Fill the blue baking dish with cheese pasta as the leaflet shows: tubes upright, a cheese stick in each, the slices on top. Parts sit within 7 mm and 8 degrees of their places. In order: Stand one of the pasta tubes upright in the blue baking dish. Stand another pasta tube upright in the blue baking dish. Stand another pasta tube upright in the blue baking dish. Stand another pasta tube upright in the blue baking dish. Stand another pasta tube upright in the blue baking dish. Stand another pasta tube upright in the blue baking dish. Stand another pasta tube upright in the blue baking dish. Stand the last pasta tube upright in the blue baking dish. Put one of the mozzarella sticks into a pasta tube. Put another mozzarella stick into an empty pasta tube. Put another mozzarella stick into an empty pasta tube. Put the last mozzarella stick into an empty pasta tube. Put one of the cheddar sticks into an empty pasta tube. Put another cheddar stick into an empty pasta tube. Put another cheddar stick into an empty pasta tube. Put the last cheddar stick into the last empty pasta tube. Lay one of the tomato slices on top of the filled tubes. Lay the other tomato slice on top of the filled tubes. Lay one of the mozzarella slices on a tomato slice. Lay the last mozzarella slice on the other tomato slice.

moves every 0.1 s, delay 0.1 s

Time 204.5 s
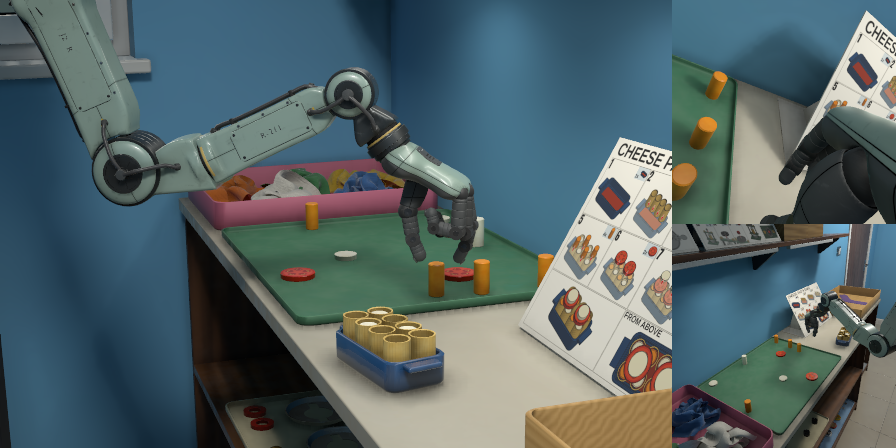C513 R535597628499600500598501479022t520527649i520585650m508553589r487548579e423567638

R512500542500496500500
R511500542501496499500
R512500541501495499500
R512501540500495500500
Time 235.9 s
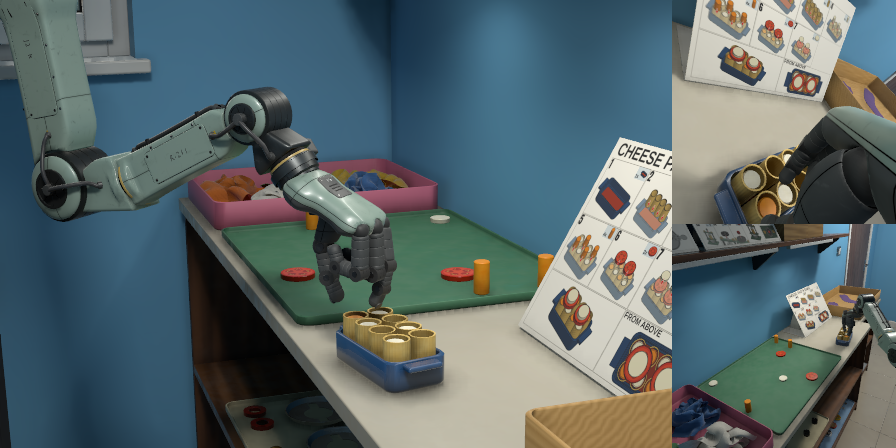C513 R503599584502600499586498448022t519528648i520585650m508552589r487548580e403572635

R521497528501496501500
R524500532501495501500
R526500533500494500500
R527500534500494500500
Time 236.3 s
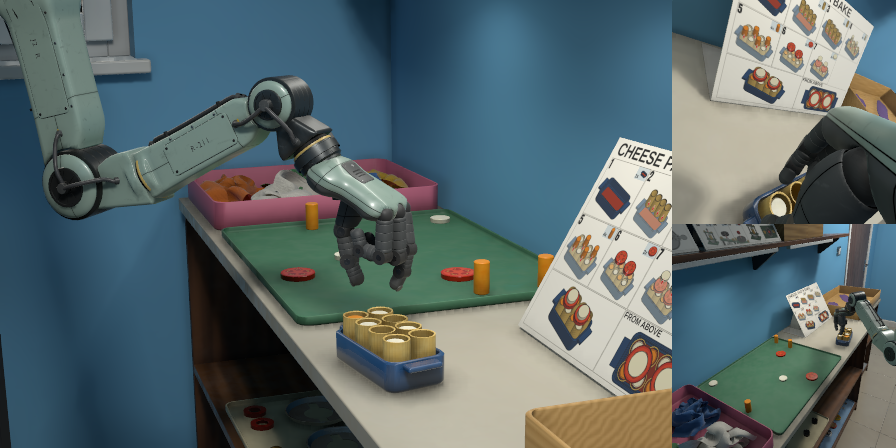C513 R512597595501600499589499454022t519528648i520585650m508552589r487548580e407571635

R526500535501494500500
R526500535501494500500
R527500534500495500500
R527499534500495500500
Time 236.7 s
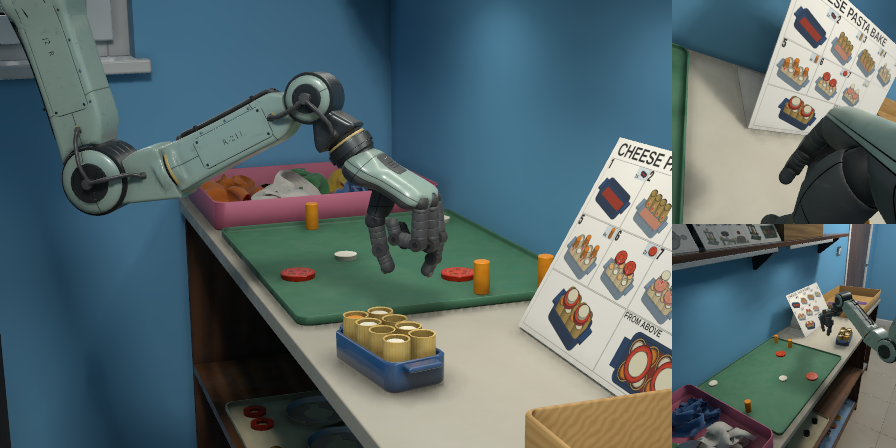C513 R523597611500600499593499462022t519528648i520585650m508552589r487548580e414570636

R526499534501494500500
R525500534501494500500
R526500533501494499500
R526500534501494499500
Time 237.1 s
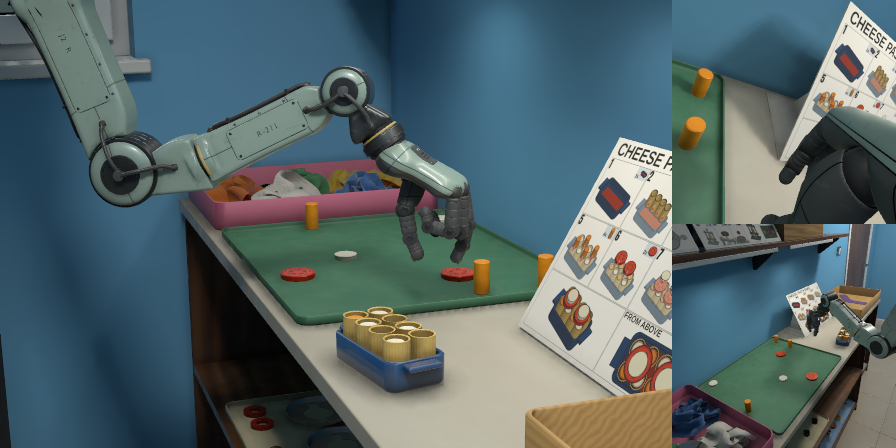C513 R535597626500600499595500470022t519528648i520585650m508552589r487548580e423568639

R525500533500495500500
R524499531500495500500
R521499529501495500500
R518500524501496500500
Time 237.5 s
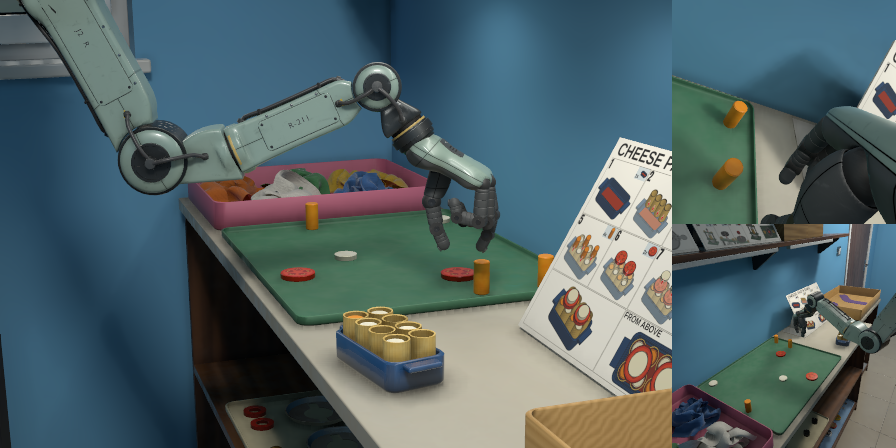C513 R546597641499600499598501478022t519528648i520585650m508552589r487548580e432564643

R515501520500497499500
R511503514500498499500
R507506508
R503508503
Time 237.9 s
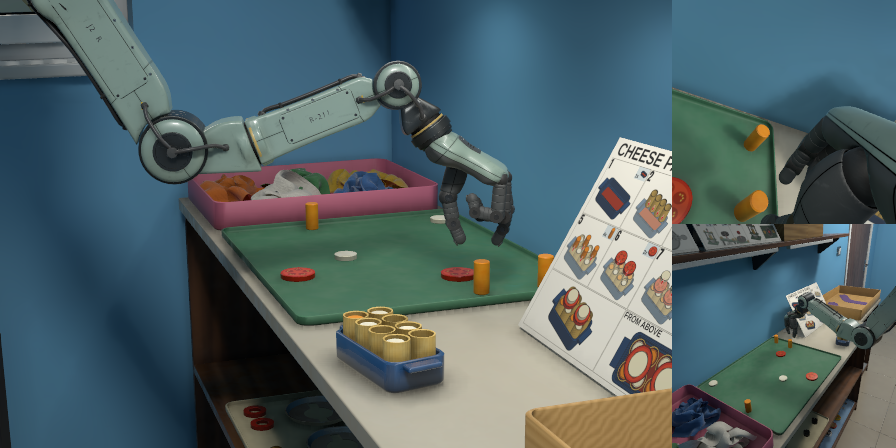C513 R552598651499600499599501483022t519528648i520585650m508552589r487548580e438561645

R500508501501499500500
R499505500
hold
hold
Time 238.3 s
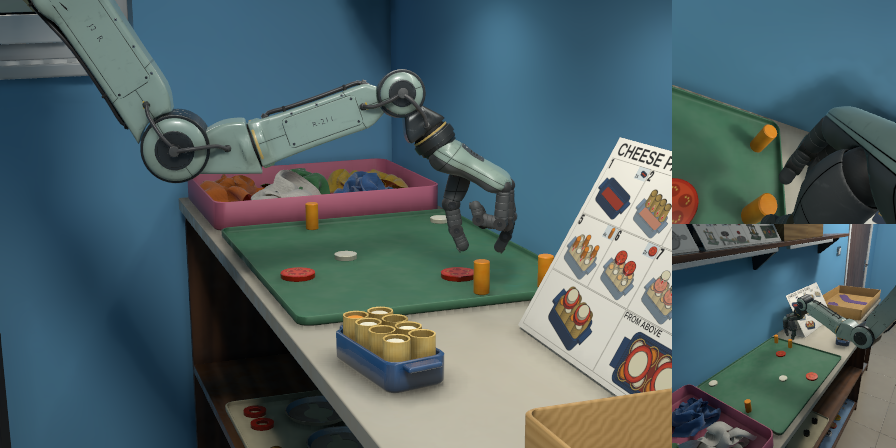C513 R553601652499600500599501484022t519528648i520585650m508552589r487548580e439561645

hold
R500506500
R501512500
R501514500
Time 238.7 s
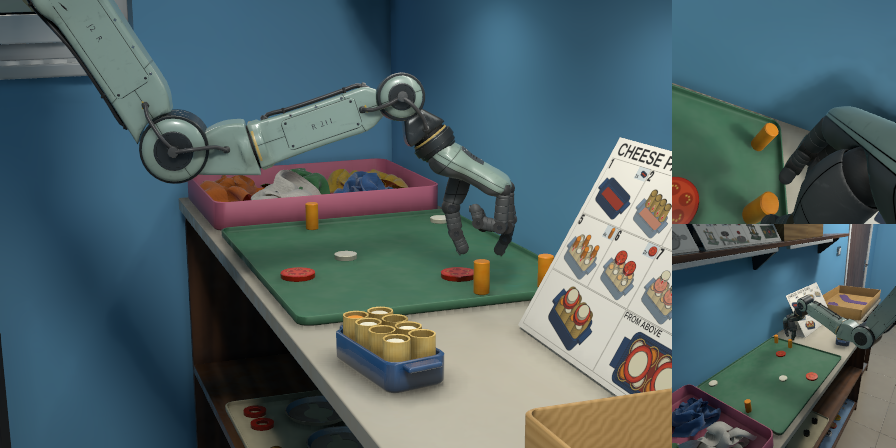C513 R553603651499600500599501484022t519528648i520585650m508552589r487548580e438561645

R501512500
R500510500
R500506500
R500503499
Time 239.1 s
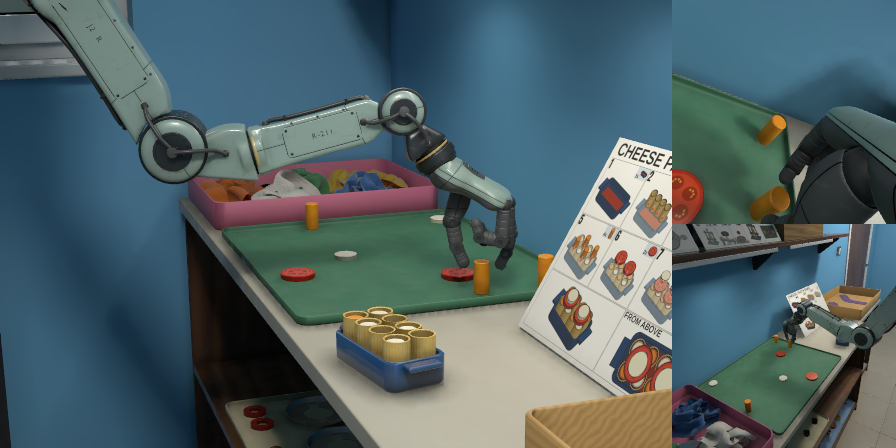C513 R554608651499600500599501484022t519528648i520585650m508552589r487548580e438561645

hold
R500500500
hold
Rt500501500i500496499
Rt500504501i500493500
Rt500504500
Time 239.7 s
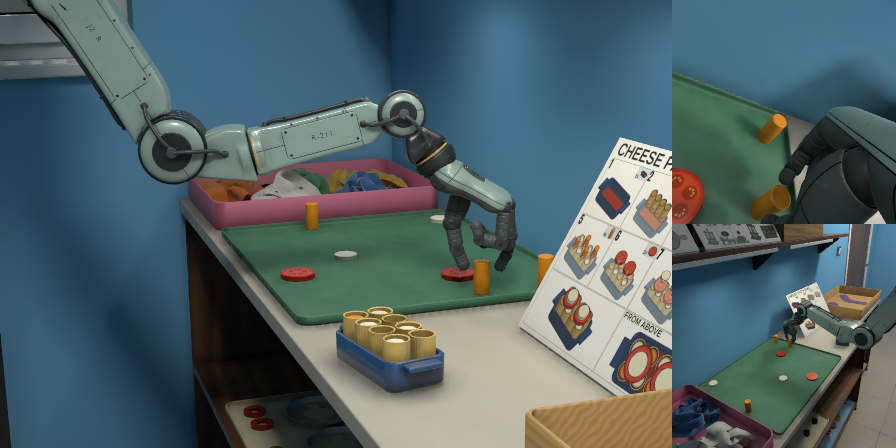C513 R554608651499600500599501484020t519529648i520583650m508552589r487548580e438561645

Rt500504500i501495500
Rt500505500i501494500
Ri501494500
Rt500504500i500494500
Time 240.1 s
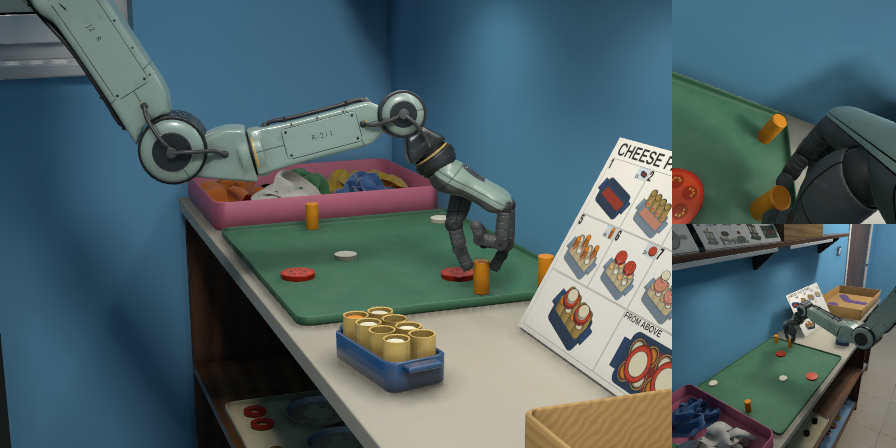C513 R554608651499600500599501484011t519534649i521576650m508553590r487548580e438561645

Rt500502499i500497499
Rt501506498i501494498m500500498r500500499
Rt501510497i502491497m500499496r500500496
Rt501511497i502490497
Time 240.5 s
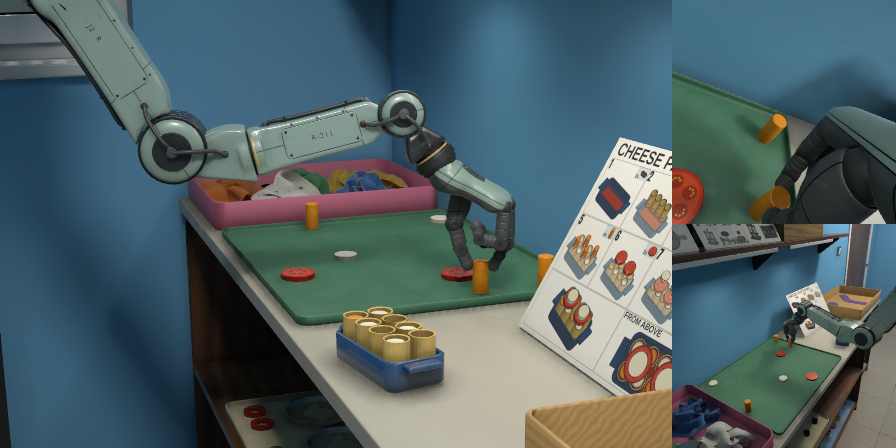C513 R554608651499600500599501484010t520535648i521574650m508553589r487548579e438561645

Ri501490497m500500496r500500496
Rt501510498m500500496r500500497
Rm500500496r500500497
Rm500500496r500501497
